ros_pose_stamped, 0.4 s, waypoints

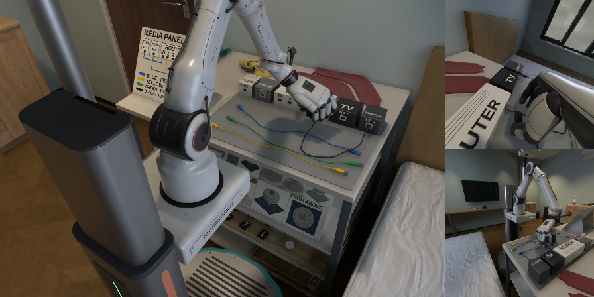R 653 -110 51, 31 -3 -95, 1 -100 4, 10, tips 24 44 155, 25 90 157, 9 61 106, -14 57 94, -30 55 85. Base. Camera -373 -469 797, 59 48 -65, 58 -81 -8
pose: {position: {x: 0.6526, y: -0.1097, z: 0.0508}, orientation: {x: 0.988, y: 0.008, z: 0.156, w: 0.017}}
gripper: {position: 0.0101}
thumb: {thumb_x: 0.0245, thumb_y: 0.0441, thumb_z: 0.1549}
index: {index_x: 0.0246, index_y: 0.0896, index_z: 0.1566}
middle: {middle_x: 0.0093, middle_y: 0.0613, middle_z: 0.1057}
ring: {ring_x: -0.0142, ring_y: 0.0572, ring_z: 0.0936}
little: {little_x: -0.0300, little_y: 0.0553, little_z: 0.0848}
base: {forward: 0.0000, left: 0.0000, turn_left: 0.000}

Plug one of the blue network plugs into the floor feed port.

pose: {position: {x: 0.6470, y: -0.1311, z: 0.0783}, orientation: {x: 0.988, y: -0.071, z: 0.133, w: 0.030}}
gripper: {position: 0.0104}
thumb: {thumb_x: 0.0245, thumb_y: 0.0442, thumb_z: 0.1549}
index: {index_x: 0.0244, index_y: 0.0894, index_z: 0.1564}
middle: {middle_x: 0.0092, middle_y: 0.0612, middle_z: 0.1058}
ring: {ring_x: -0.0143, ring_y: 0.0571, ring_z: 0.0937}
little: {little_x: -0.0294, little_y: 0.0554, little_z: 0.0847}
base: {forward: 0.0001, left: 0.0000, turn_left: 0.000}
